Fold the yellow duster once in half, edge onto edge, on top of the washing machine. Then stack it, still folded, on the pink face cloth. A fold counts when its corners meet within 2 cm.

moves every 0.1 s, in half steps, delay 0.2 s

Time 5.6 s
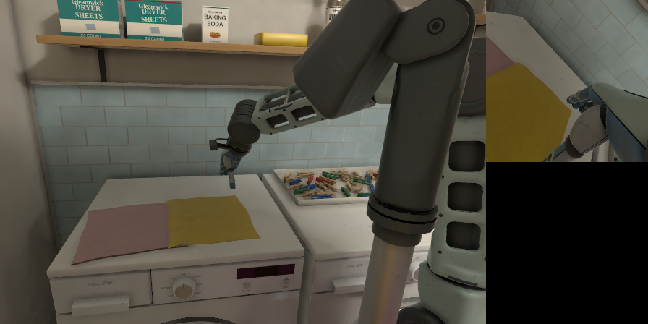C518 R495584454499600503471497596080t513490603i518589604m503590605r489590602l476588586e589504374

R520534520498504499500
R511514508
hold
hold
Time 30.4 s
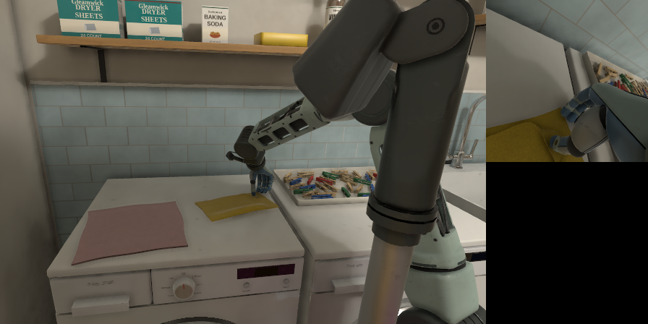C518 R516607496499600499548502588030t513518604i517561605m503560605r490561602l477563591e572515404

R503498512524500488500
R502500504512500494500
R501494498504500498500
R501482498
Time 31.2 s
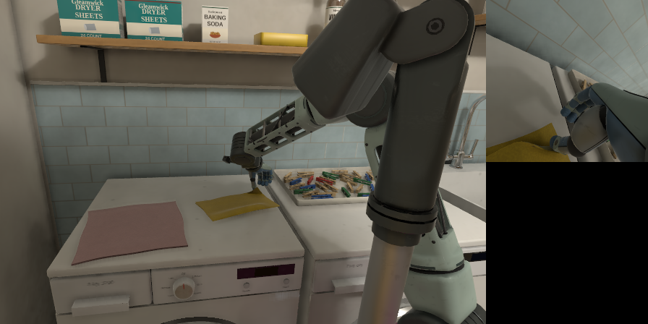C518 R517600499508599514548484587030t512518604i517561605m503560605r490561602l477563591e570514401

R503448502491500506500
R502472501e512498504
hold
hold
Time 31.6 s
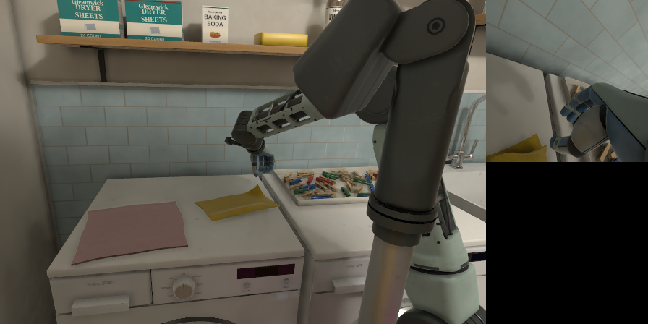C518 R517590500504600508548491587030t512518604i517561605m503560605r490561602l477563591e574513400

hold
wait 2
R497496493500484500500t500499500m500501500r500501500
R491496489498468499500t500498500i500501500m500502500r500502500l500501500
R486492485498460499500
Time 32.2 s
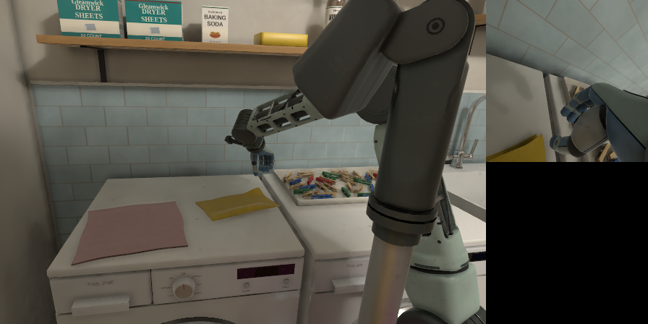C518 R517590500504600508547491588030t512518604i517561605m503560605r490561602l477563591e575512400

R483494483498456499500t500498500i500502500m500502500r500502500l500502500
R479492478497452500500
R478492476496450499500t500498500i500502500m500502500r500502500l500502500
R471490472497444498500
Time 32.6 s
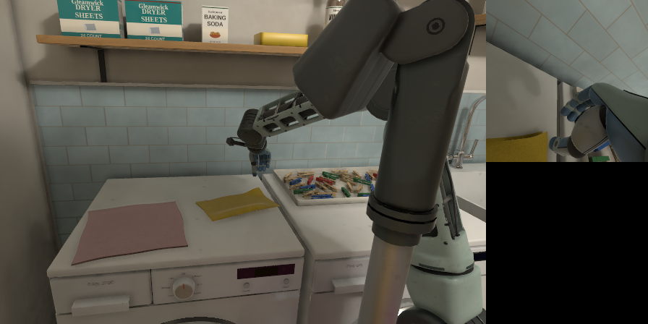C518 R513589497503600507517492598033t512516604i517562605m503563605r490563602l477564591e580510395

R466492468498442499500t500497500i500502500m500502500r500502500l500503500
R466494465497442500500i500502500m500502500
R464494464496438499500t500497500i500503500m500503500r500503500l500503500
R463498466496438499500m500502500r500502500
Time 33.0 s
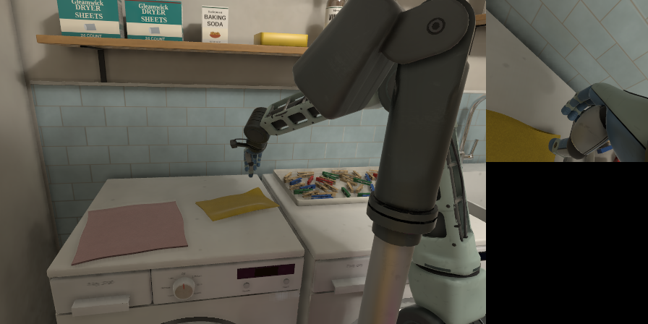C518 R506588491501600506474495597038t512514604i517564605m503565605r490565602l477567591e585508392

R463500466496438499500t500498500i500502500m500502500r500503500l500502500
R461502465496436499500e541512549
R461504465496436499500t501498500i500502500m500502500r500502500l500502500
R463506466496436499500
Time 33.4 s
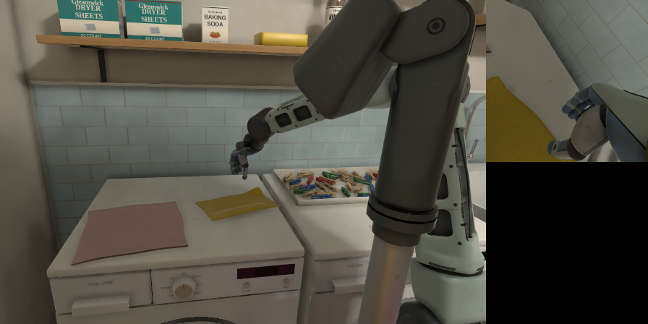C518 R498588483500600504433498574043t512512604i517567605m503567605r490568602l477570591e592509398

R463508466496436499500t500497500i500503500m500503500r500502500l500502500
R465512467496438499500t500498500m500502500
R465514467496438499500t500497500i500503500m500503500r500503500l501501500
R466518468496438499500l501501500
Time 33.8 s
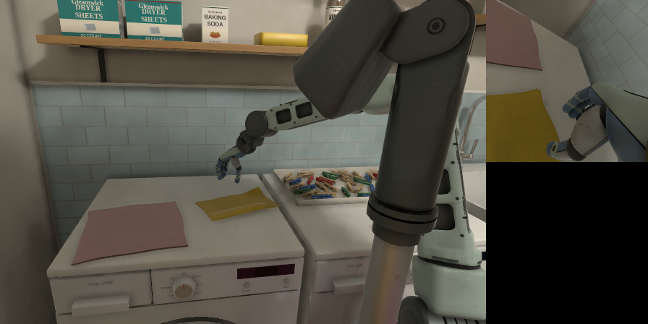C518 R490590476500600501406500535047t513509604i518569605m503570605r490570602l477572591e600516415

R471518472497442498500t500498500i500502500m500502500r500502500l501501501
R473518476497444498500
R476518478496448499500t500498500i500502500m500502500r500502500l500501500e490568579
R483516483496452499500i500501500m500501500l500502500
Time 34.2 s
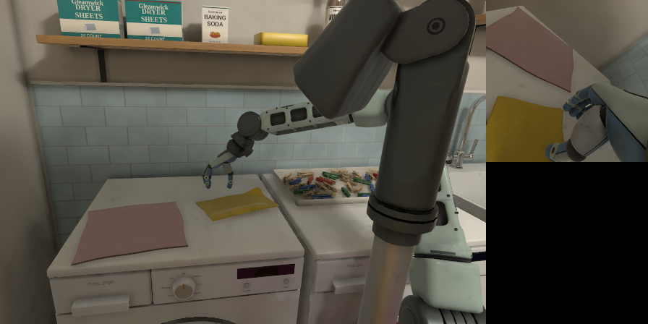C518 R483594470502600499401502490052t513507604i518572605m503572605r490572602l477574592e601529434

R488512486498458499500i500501500m500501500
R488510489498468499500
R491508491498482499500
R496504495500492500500
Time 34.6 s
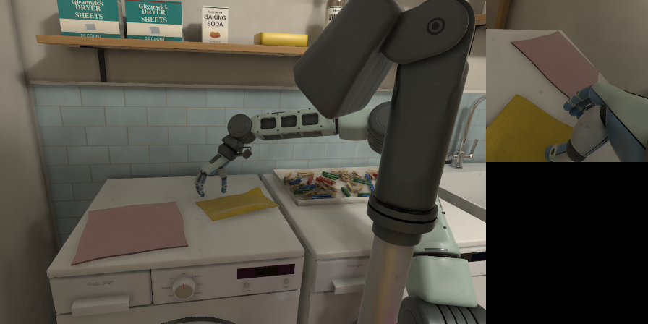C518 R479598467503600498410502457055t513505604i518573605m503573605r489574602l477575592e597541446

hold
hold
hold
R514492508499504502500
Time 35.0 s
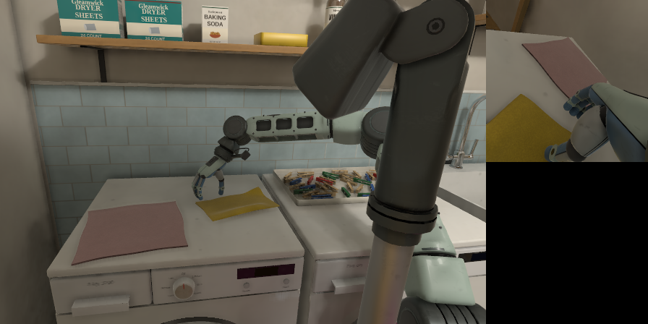C518 R478599466503600498413502452055t513505604i518573605m503573605r489574602l477576591e596542447

R528484520498506506500
R541482529499508509500
R551484539499510509500
R560488546499512509500
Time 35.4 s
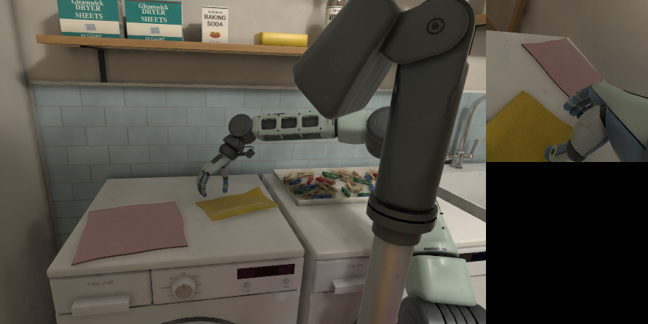C518 R484596470499600497411498455055t513505604i518573605m503573605r489574602l477576591e603542447

R567494554499512509500
R568504559497512510500
R564514558497512510500
R556518555499510509500
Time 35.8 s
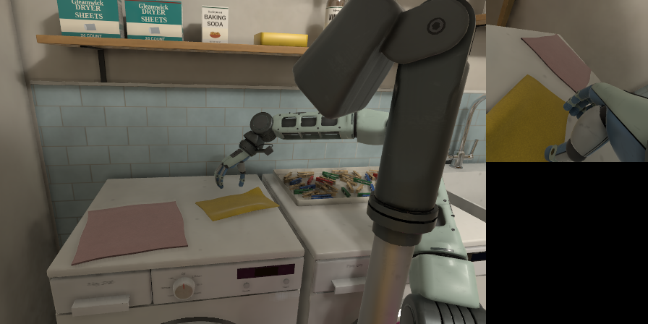C518 R497595482491600496407491463055t513505604i518573605m503573605r489574602l477576591e616543447

R540518544499506504500e535530516
R531520535e523528516
R521520525e512520511
R512522524
